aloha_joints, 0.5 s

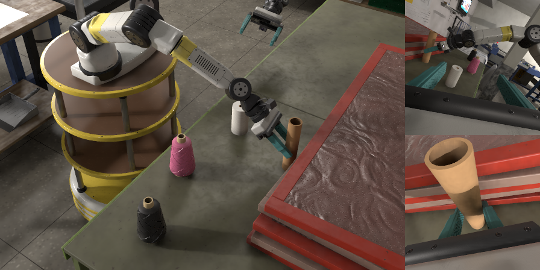R joints 12 57 21 72 105 -13 50, 920 -140 81, 74 9 -67, 12 -99 0, 40. L joints 40 39 13 99 63 87 54, 600 186 235, 21 -97 -7, -95 -22 23, 110. Camera 1331 -1234 1158, -42 61 -67, 82 57 0
[0.705, 0.678, 0.221, 1.725, 1.096, 1.518, 0.942, 1.00, 0.209, 0.986, 0.363, 1.264, 1.841, -0.225, 0.871, 0.36]

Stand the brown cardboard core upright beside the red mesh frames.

[0.705, 0.678, 0.221, 1.726, 1.096, 1.518, 0.942, 1.00, 0.209, 0.986, 0.363, 1.264, 1.841, -0.225, 0.871, 0.62]
